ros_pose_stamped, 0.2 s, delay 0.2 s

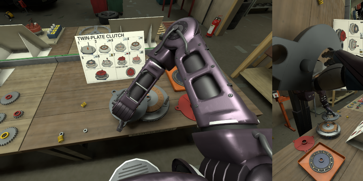R 405 -60 941, 15 -56 -81, 83 52 -20, 81, tips 41 11 104, 20 108 94, -2 101 105, -12 93 102, -33 104 71. Base. Head -13 52. Camera 127 -19 1433, 60 -14 -79, -23 -97 0
pose: {position: {x: 0.4050, y: -0.0602, z: 0.9406}, orientation: {x: 0.435, y: 0.847, z: -0.226, w: 0.206}}
gripper: {position: 0.0806}
thumb: {thumb_x: 0.0410, thumb_y: 0.0105, thumb_z: 0.1039}
index: {index_x: 0.0197, index_y: 0.1076, index_z: 0.0939}
middle: {middle_x: -0.0024, middle_y: 0.1011, middle_z: 0.1052}
ring: {ring_x: -0.0121, ring_y: 0.0928, ring_z: 0.1017}
little: {little_x: -0.0325, little_y: 0.1038, little_z: 0.0711}
base: {forward: 0.0000, left: 0.0000, turn_left: 0.000}
head: {pan: -0.231, tilt: 0.907}

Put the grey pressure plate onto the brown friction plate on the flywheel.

pose: {position: {x: 0.4042, y: -0.0620, z: 0.9564}, orientation: {x: 0.464, y: 0.835, z: -0.224, w: 0.194}}
thumb: {thumb_x: 0.0488, thumb_y: -0.0243, thumb_z: 0.0894}
index: {index_x: 0.0201, index_y: 0.1071, index_z: 0.0942}
middle: {middle_x: -0.0113, middle_y: 0.1164, middle_z: 0.0943}
ring: {ring_x: -0.0223, ring_y: 0.1098, ring_z: 0.0916}
little: {little_x: -0.0326, little_y: 0.1035, little_z: 0.0720}
base: {forward: 0.0000, left: -0.0001, turn_left: 0.000}
